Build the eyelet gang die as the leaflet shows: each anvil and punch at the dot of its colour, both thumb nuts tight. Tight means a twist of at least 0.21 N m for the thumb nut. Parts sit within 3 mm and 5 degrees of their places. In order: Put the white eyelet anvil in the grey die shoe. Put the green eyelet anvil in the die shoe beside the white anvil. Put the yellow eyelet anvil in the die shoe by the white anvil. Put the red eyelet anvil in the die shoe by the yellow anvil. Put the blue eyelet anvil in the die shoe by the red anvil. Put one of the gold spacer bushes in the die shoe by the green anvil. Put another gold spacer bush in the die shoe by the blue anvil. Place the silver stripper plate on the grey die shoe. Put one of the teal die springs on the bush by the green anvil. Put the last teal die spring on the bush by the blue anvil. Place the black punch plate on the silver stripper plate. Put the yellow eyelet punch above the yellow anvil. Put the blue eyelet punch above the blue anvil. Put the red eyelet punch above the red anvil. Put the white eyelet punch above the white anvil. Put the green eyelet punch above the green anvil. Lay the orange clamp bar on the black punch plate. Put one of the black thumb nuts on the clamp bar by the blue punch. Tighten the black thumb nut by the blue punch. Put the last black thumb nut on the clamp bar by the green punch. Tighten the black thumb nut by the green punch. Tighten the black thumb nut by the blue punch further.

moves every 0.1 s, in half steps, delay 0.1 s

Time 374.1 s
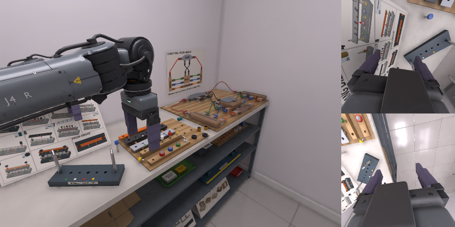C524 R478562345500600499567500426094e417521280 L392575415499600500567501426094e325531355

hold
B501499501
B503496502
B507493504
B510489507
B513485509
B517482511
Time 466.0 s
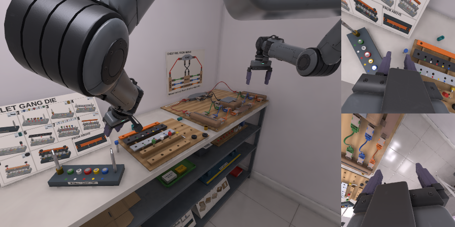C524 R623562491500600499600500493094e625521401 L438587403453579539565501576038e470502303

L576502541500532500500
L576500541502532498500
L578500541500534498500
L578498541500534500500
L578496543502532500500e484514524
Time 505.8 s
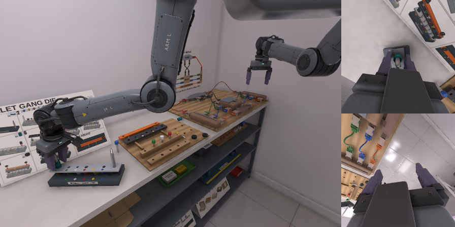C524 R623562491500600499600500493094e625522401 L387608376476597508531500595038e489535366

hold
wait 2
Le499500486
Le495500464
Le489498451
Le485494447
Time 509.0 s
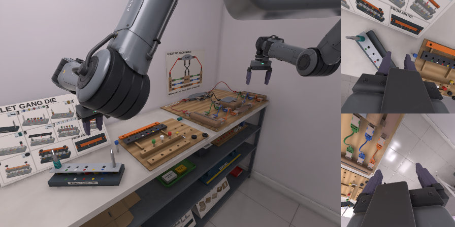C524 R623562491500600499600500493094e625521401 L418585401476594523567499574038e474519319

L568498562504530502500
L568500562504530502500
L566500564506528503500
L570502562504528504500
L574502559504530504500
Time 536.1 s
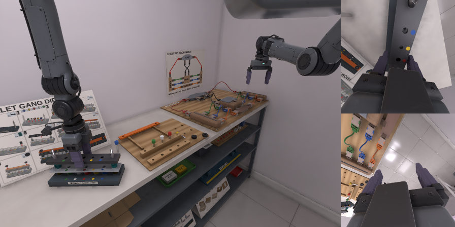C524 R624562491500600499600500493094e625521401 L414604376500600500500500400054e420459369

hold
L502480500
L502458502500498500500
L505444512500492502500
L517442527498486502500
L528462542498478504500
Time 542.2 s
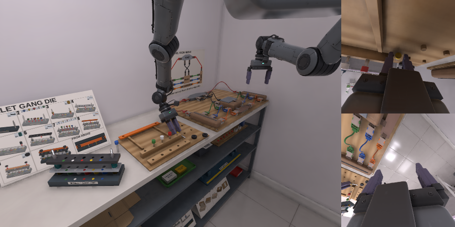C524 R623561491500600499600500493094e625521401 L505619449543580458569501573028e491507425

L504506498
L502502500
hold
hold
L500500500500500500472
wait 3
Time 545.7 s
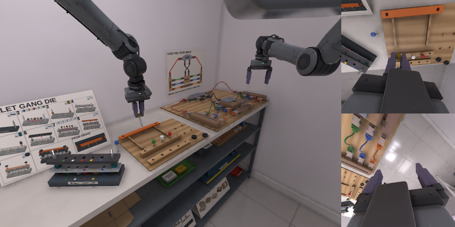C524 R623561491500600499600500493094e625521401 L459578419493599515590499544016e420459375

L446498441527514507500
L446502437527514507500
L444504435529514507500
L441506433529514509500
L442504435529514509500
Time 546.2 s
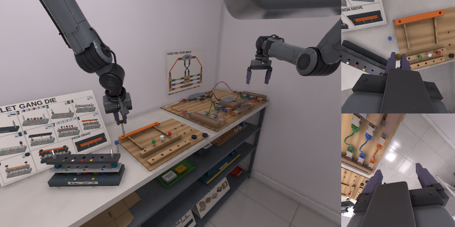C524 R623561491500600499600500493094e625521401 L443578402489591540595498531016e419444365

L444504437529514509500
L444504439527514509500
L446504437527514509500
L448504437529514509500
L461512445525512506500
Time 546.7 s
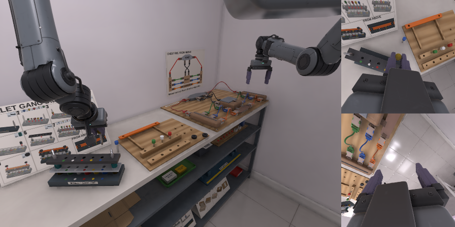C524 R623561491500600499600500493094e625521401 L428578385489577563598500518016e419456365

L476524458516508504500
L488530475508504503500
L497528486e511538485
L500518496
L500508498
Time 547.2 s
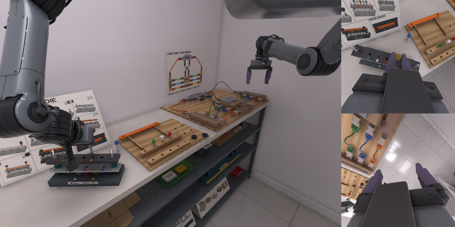C524 R623561491500600499600500493094e625521401 L423584376490569572599501512016e422474362

hold
L500500500
hold
L500502500502500500500
L498504500
L500506500502500500500
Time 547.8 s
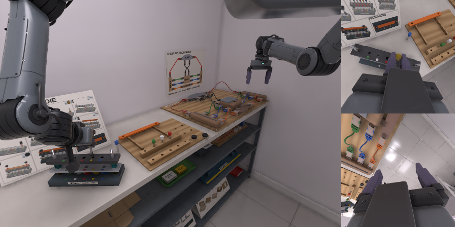C524 R623561491500600499600500493094e625521401 L423585376490569572599501512016e423475362

L500508498e501504490
L500510498
L498510498
L500512502
L500512500e503504490
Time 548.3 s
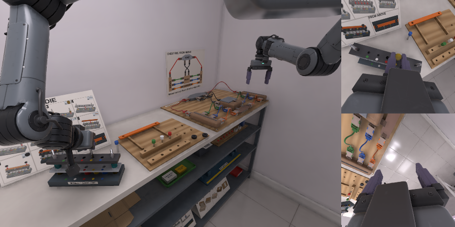C524 R623561491500600499600500493094e625521401 L423587376490568572599501512016e423477360

L500508500
L500504498
hold
hold
L500508500
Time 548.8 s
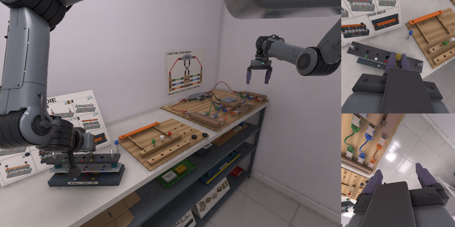C524 R623561491500600499600500493094e625521401 L423589376490568572599501512016e424478359

L500518500
L500522502
L500522502e505512487
L500520500
L500516498
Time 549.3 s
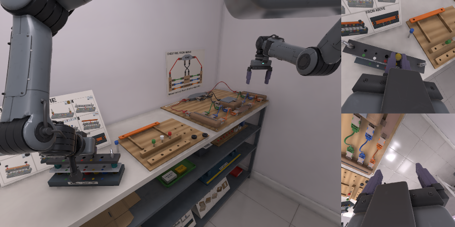C524 R623561491500600499600500493094e625521401 L423594376490568572599501512016e425482357

L500512500
L500508500
L498504500
hold
L500500500
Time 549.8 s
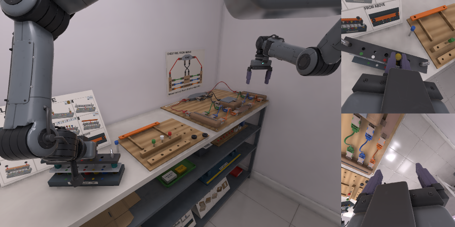C524 R623561491500600499600500493094e625521401 L423597376490568572599501512016e426484356

hold
L500500500500500500518
hold
hold
hold
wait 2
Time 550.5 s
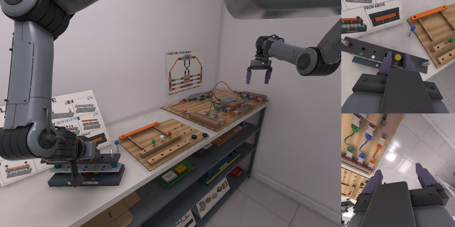C524 R623561491500600499600500493094e625521401 L423597376490568572599501512034e426484356

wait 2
L502480496
L504462496498500500505
L502454502494506501500
L505456516490514503500
L509474527484518504497
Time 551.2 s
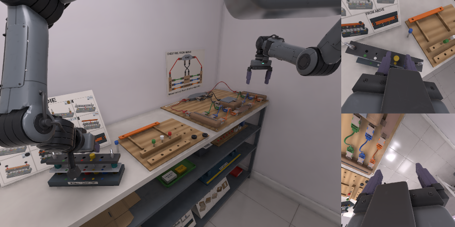C524 R623561491500600499600500493094e625521401 L423589376492571570600502509039e423477358

L511494533480522504500
L512502537480522504500
L509500535480522504500
L509500535480524504500
L510502537478524504500
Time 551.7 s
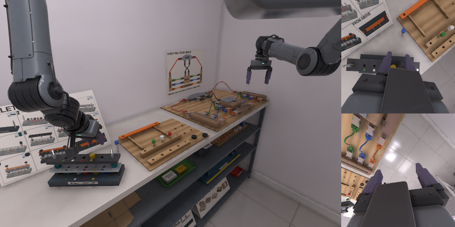C524 R623561491500600499600500493094e625521401 L426587385502582557599506488036e420461365

L511502535478522504500
L511500533478522504500
L511500533478522504500
L509500535478522504500
L509500535478522504500
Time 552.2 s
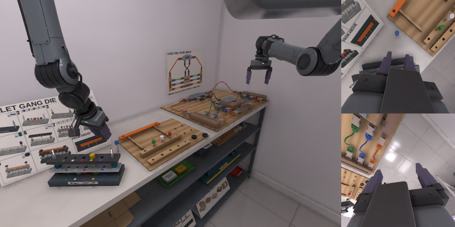C524 R623561491500600499600500493094e625521401 L429587395508592539594506466036e419449369

L509502535480522504500
L507504533480522504500
L505510532478524506500
L503522532481524508500
L503534532483524510500
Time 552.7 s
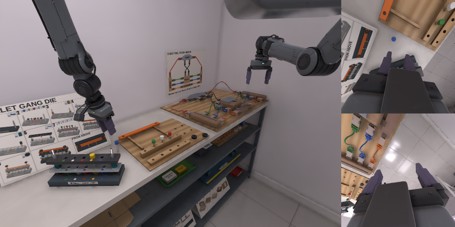C524 R623561491500600499600500493094e625521401 L431590406510598517583502444036e420450371

L503544532483524512500
L503546532485522513500
L504542526487520511500
L502536522489516509500
L500526516493512507500
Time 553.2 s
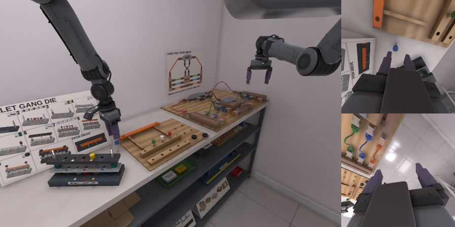C524 R623561491500600499600500493094e625521401 L432601414502600503570501428036e421467374

L501518510494508505500
hold
L500502502
L500500500
hold
L500502500
L498506502
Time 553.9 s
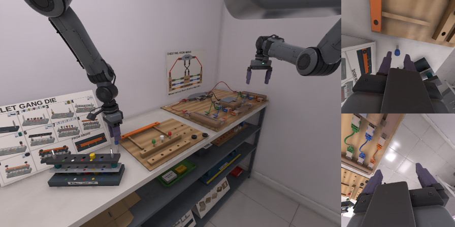C524 R623561491500600499600500493094e625521401 L432604415500600500567500426036e423471375

L498510504
L498516502
L496520502
L498520500
L498518502500500502500
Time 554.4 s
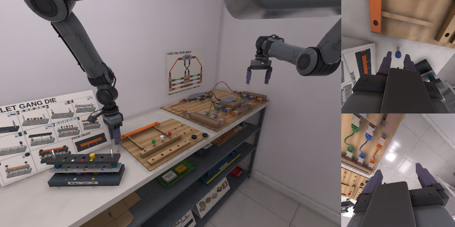C524 R623561491500600499600500493094e625521401 L431607416500600500567500426036e423474376

L498518500
L500514500
L500506500
hold
hold
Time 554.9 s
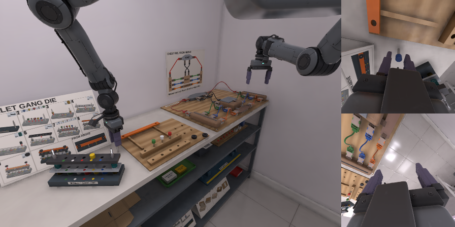C524 R623561491500600499600500493094e625521401 L431611416499600500567501426036e425478376

L502502500500500500464
L502502498
hold
hold
hold
hold
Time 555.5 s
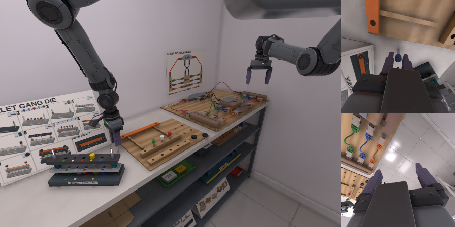C524 R623561491500600499600500493094e625521401 L431611415499600500567501426019e425478376

hold
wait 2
L500480502
L502460502
L498436500
L498422498
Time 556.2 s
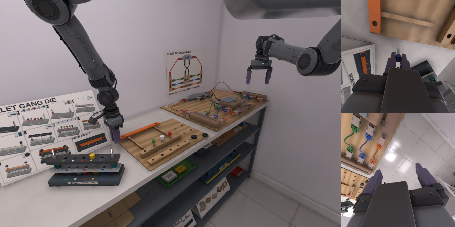C524 R623561491500600499600500493094e625521401 L431607416499600500567501426016e423474376

L498414496500502498500
L501416492500506498500
L499434472500514500500
L500456454500522500500
L501480444500528498500
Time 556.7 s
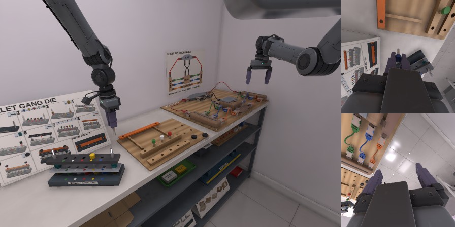C524 R623561491500600499600500493094e625521401 L431586413499600501563501422016e420454372

L499494444500530500500
L499500444500528500500
L499500444500528500500
L499500444500530500500
L499502444500530500500e501486492
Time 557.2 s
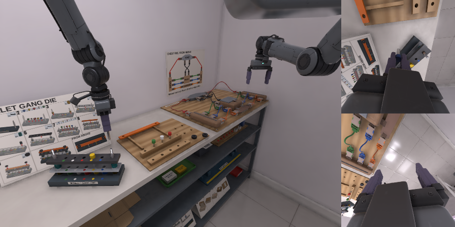C524 R623561491500600499600500493094e625521401 L431583398499600501540501408016e420443371

L501502446500528500500
L501502446500528500500
L499506444500522500500
L499510448500512500500
L500510460500506500500
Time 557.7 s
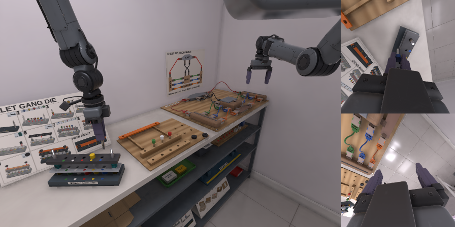C524 R623561491500600499600500493094e625521401 L431584382499600501515501401016e420440369

L502508474
L501504486
hold
hold
hold
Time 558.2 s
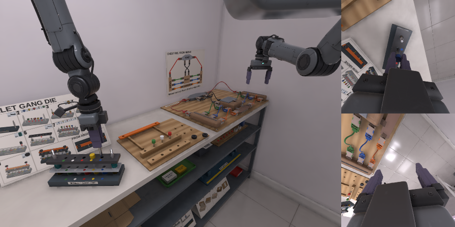C524 R623561491500600499600500493094e625521401 L431586376500600501512501401016e420441369

hold
L500504502
L500508504
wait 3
L500502500
L500504500
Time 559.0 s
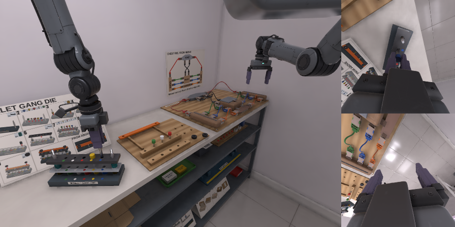C524 R623561491500600499600500493094e625521401 L431587376500600501512501401016e420442369

L500506500
L498508498
L500510498
L502512500
L502508500
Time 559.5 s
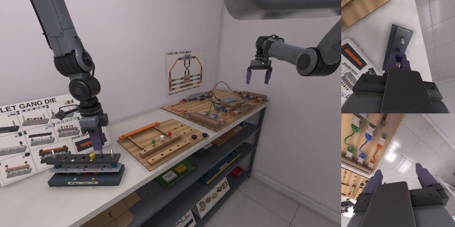C524 R623561491500600499600500493094e625521401 L431589376500600501512501401016e420444369

L500502500
hold
hold
L500508500
L498514500
L498518500
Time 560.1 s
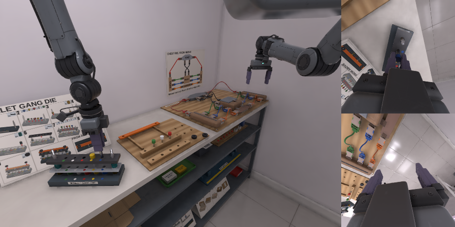C524 R623561491500600499600500493094e625521401 L431591376500600501512501401016e420447369

L500516500
L500516500
L500516500
L502516500
L500516498
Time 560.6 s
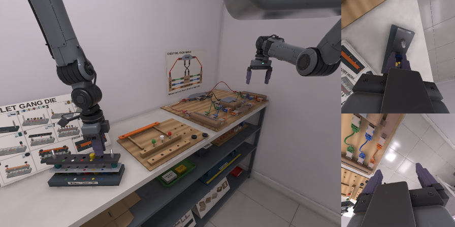C524 R623561491500600499600500493094e625521401 L431595376500600501512501401016e419451369

L500516498
L500514500
L500510500
L500506500
hold
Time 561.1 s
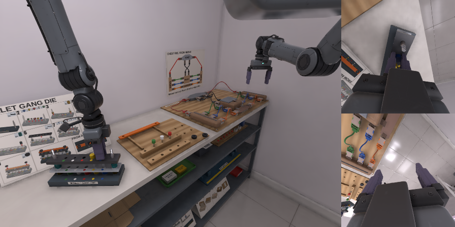C524 R623561491500600499600500493094e625521401 L431599376500600501512501401016e420455369

L500502500
hold
hold
L500500500500500500515
hold
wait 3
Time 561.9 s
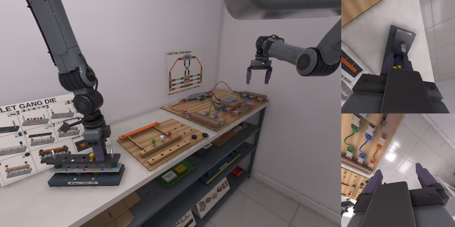C524 R623561491500600499600500493094e625521401 L431600376500600501512501401031e420455369

hold
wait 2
L500482500
L500462502
L505440508
L520432516
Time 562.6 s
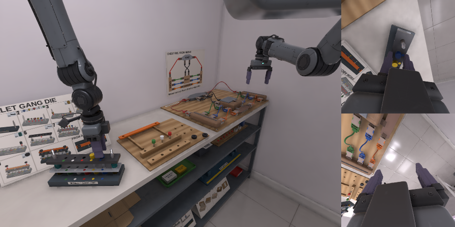C524 R623561491500600499600500493094e625521401 L431594376499600501512501401031e419451369

L541456532
L561488546
L569506552
L565508554
L566510556
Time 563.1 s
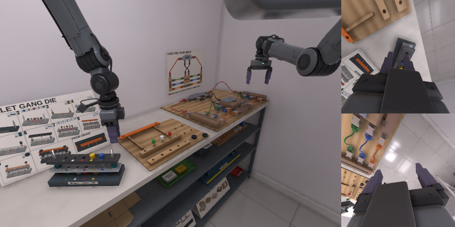C524 R623561491500600499600500493094e625521401 L445587387500600501512501401031e420446370

L566512558
L568512558
L568510558
L566512558
L564514556
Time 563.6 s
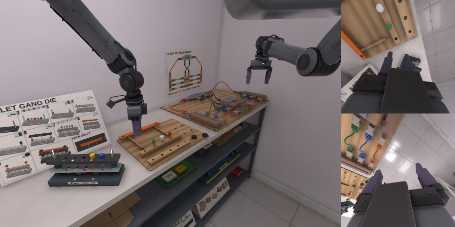C524 R623561491500600499600500493094e625521401 L463590403500600501512501401031e420462373

L566512556
L568512558
L568512558e534570543
L568512556
L568512558
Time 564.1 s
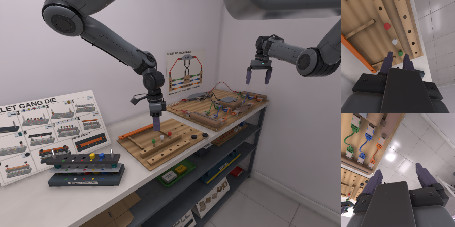C524 R623561491500600499600500493094e625521401 L483593420500600501512501401031e429486384

L567514554
L550524539
L526536524
L509538509
L502528504500500500500
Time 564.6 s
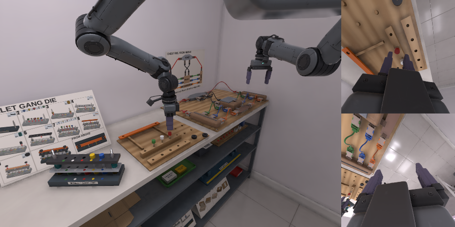C524 R623561491500600499600500493094e625521401 L494600430500600501512501401031e438497391

L498514500
L498504498
hold
hold
L500506500
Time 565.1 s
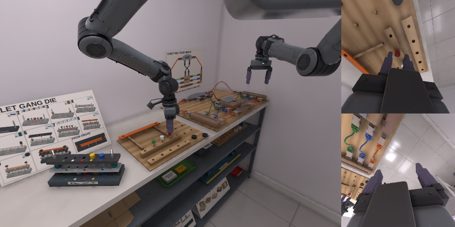C524 R623561491500600499600500493094e625521401 L494603430500600501512501401031e440499391

L498512502
L500518500
L500522500
L500522500
L498516502
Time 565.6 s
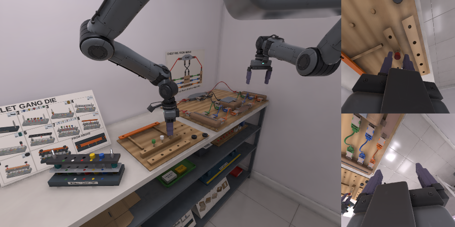C524 R623561491500600499600500493094e625521401 L494608430500600500512500401031e441501391

L498510500
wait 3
L500498500500500500468
hold
L500500502
hold
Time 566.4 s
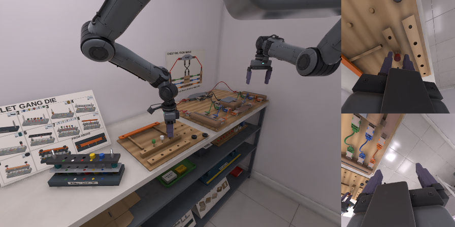C524 R623561491500600499600500493094e625521401 L494609430500600501512501401031e441501391

hold
hold
hold
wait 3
L500494500
L500486500
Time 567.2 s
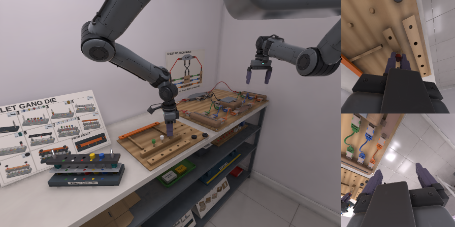C524 R623561491500600499600500493094e625521401 L494609430500600501512501401016e442501391

L500478502
L500472502
L500464502
L498454500
L494436497
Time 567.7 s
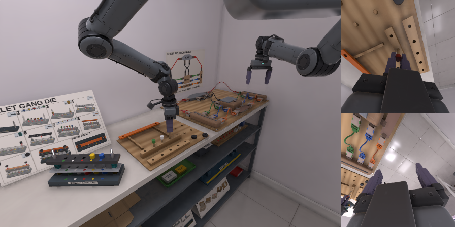C524 R623561491500600499600500493094e625521401 L494602430499600501512501401016e440499392

L485426489
L462442478
L438468464
L426484457
L423490455
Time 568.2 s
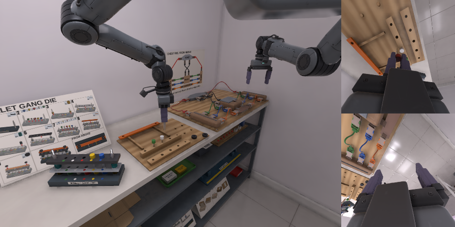C524 R623561491500600499600500493094e625521401 L484587424499600501512501401016e428483384

L422492457
L420492457
L419492455
L421492455
L423492455
